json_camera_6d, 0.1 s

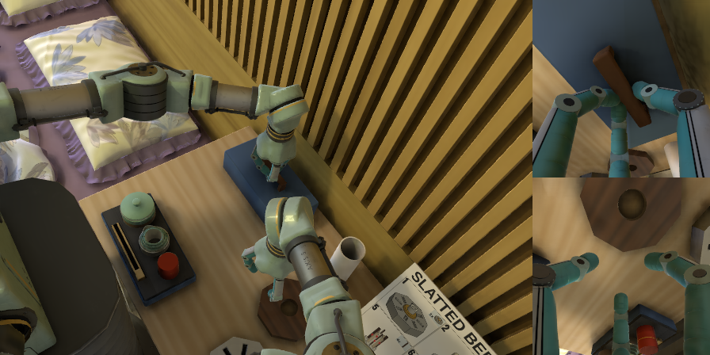R 9 205 939, -13 56 82, -79 44 -43, 57, tips 0 -36 146, 31 19 146, -32 18 146. L 10 -14 1092, -13 56 82, 82 -41 40, 10, tips 0 22 146, 6 -6 142, -5 -6 143. Camera 1741, 13 -56 -82
{"right": {"position": [0.009, 0.205, 0.939], "rotation": [0.595, 0.704, -0.387, -0.793, 0.436, -0.426], "gripper": 0.057, "thumb": [0.000, -0.036, 0.146], "index": [0.031, 0.019, 0.146], "middle": [-0.032, 0.018, 0.146]}, "left": {"position": [0.010, -0.014, 1.092], "rotation": [-0.559, -0.724, 0.404, 0.819, -0.407, 0.404], "gripper": 0.010, "thumb": [0.000, 0.022, 0.146], "index": [0.006, -0.006, 0.142], "middle": [-0.005, -0.006, 0.143]}}

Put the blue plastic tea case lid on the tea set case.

{"right": {"position": [0.009, 0.205, 0.939], "rotation": [0.595, 0.704, -0.387, -0.793, 0.436, -0.426], "gripper": 0.057, "thumb": [0.000, -0.037, 0.146], "index": [0.032, 0.019, 0.146], "middle": [-0.032, 0.018, 0.146]}, "left": {"position": [0.010, -0.014, 1.092], "rotation": [-0.559, -0.723, 0.405, 0.819, -0.407, 0.405], "gripper": 0.010, "thumb": [0.000, -0.006, 0.130], "index": [-0.012, 0.009, 0.126], "middle": [0.015, 0.012, 0.125]}}
